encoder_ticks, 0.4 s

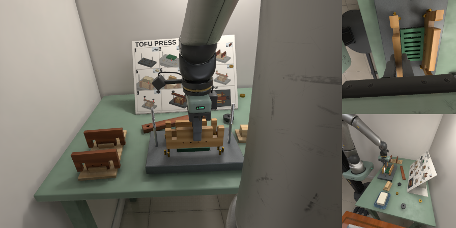R joints 23 2 28 129 -1 49 -84, 385 28 856, 0 0 -100, 100 -1 0, 11. Torso joints 356. Base. Camera -23 82 1156, 87 2 -50, -1 -100 -6
2314,2069,2371,3516,2036,2610,1094,11,356,0,0,2048

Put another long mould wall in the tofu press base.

2311,2068,2372,3521,2036,2606,1098,0,356,0,0,2048
